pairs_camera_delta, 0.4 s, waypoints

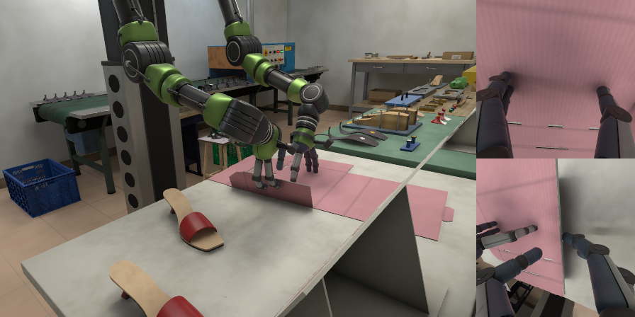R 98 48 856, 25 76 60, -51 63 -58, 39, tips 0 -27 129, 12 18 151, -12 40 140. L 198 54 996, 4 94 34, -57 30 -77, 126, tips 0 75 146, 12 -74 146, -12 -74 147. Base. Camera 1213, -4 -94 -34

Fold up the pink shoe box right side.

R: position x=-6 y=+11 z=-7 grip=-1 thumb thumb_x=+0 thumb_y=+0 thumb_z=+0 index index_x=+0 index_y=-2 index_z=+0 middle middle_x=+0 middle_y=+0 middle_z=+0 | L: position x=-3 y=+7 z=+4 rotation rx=+0.0 ry=+0.0 rz=+0.4 grip=-9 thumb thumb_x=+0 thumb_y=+0 thumb_z=+0 index index_x=+0 index_y=+4 index_z=+2 middle middle_x=+0 middle_y=+8 middle_z=+3
